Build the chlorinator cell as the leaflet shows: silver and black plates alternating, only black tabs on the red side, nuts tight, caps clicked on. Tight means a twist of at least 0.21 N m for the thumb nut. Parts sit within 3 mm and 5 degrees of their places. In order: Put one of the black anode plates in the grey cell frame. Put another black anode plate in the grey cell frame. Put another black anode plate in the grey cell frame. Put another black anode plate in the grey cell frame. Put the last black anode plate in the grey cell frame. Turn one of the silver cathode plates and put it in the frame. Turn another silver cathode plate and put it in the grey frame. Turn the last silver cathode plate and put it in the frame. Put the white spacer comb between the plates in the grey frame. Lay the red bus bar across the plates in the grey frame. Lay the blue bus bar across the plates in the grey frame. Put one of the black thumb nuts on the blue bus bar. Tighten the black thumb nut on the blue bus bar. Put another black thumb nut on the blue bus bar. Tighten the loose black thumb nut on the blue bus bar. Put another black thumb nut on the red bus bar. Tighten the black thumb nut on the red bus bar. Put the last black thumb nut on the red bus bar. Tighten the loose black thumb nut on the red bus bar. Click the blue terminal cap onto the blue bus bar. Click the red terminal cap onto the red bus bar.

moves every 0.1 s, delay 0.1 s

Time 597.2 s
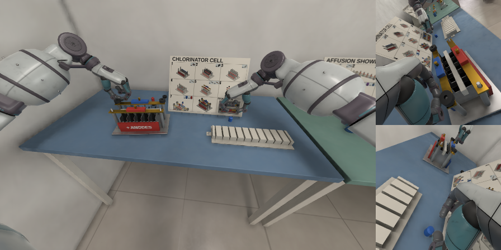C540 R556586380501600500402500517019t525531633i525586635m509554593e620547277 L417572387501600500401501488000t524451633i529437635m509446585e346559295

Lm500500496
Li501505497m500499497
Lt502493497i501505497m500499498
hold
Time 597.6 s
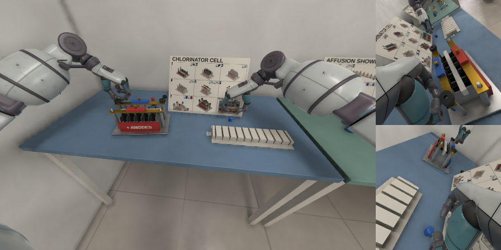C540 R556586380501600500402500517019t525531633i525586635m509554593e620547277 L417572387501600500401501488000t524451633i529437635m509445580e346559295

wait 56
Lt501501499i499497499m500501503
L500499500t500512502i498483501m500500507
Lt501518499i497478500m500499509
Lt501520501i497480500m500500508
Lt501514501i498489500m500500506
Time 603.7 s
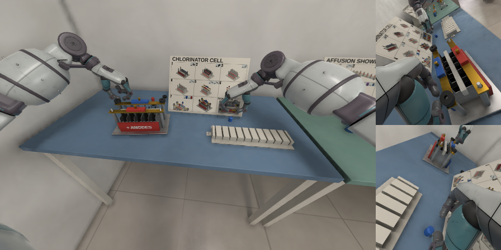C540 R556586380501600500402500517019t525531633i525586635m509554593e620547277 L417572387501600500401501488006t524460634i527422635m509445586e346559295

Lt500506500m500501504
hold
Lt500499499
Lt500499500
hold
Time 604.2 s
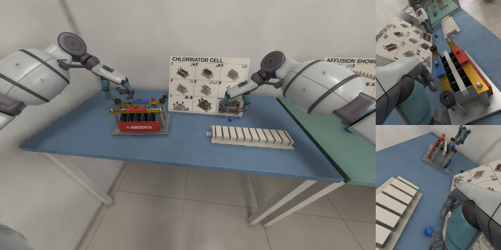C540 R556586380501600500402500517019t525531633i525586635m509554593e620547277 L417572387501600500401501488024t524473633i525412635m509446593e346559295

hold
L500499500
hold
L500499499
L499500498
L499500496
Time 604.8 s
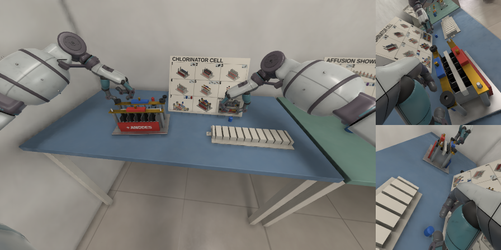C540 R556586380501600500402500517019t525531633i525586635m509554593e620547277 L417572387501600500401501488023t524472633i525412635m509446593e346559295

L498500495
L498500494
L498500494
L498501494
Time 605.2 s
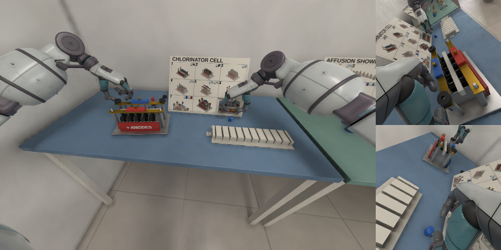C540 R556586380501600500402500517019t525531633i525586635m509554593e620547277 L417572385500600500401500488023t524472633i525412635m509446593e344557293

L498500494
L498500494
L498499495
L498500496
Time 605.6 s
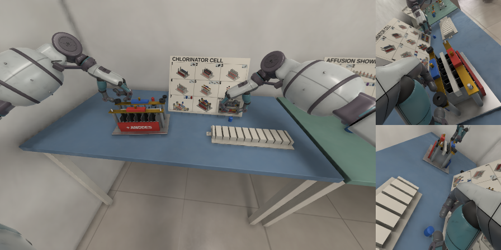C540 R556586380500600500402500517019t525531633i525586635m509554593e620547277 L416572382500600500401500488023t524472633i525412635m509446593e342555290

L498500497
L499500498
hold
hold
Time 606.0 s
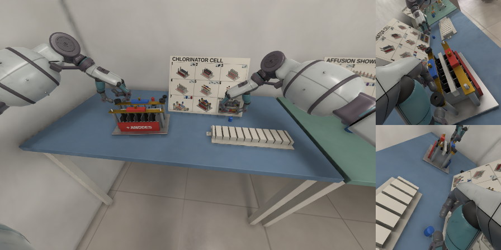C540 R556586380501600500402500517019t525531633i525586635m509554593e620547277 L415572381500600500401501488023t524472633i525412635m509446593e341553288

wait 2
Lt500498500i500502500
Lt500495500i501505500
hold
Li501505500
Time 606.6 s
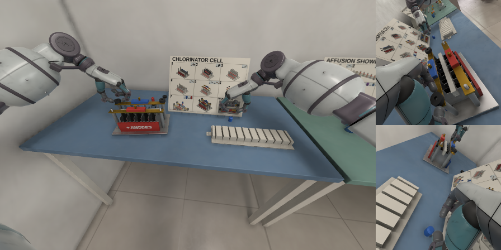C540 R556586380501600500402500517019t525531633i525586635m509554593e620547277 L415572381501600500401501488019t524469633i526415635m509446593e341553288

Lt500498500i500505500
Li500505500
Lt499498500i500505500
Lt500497500i500499500
Lt500498498i501504498
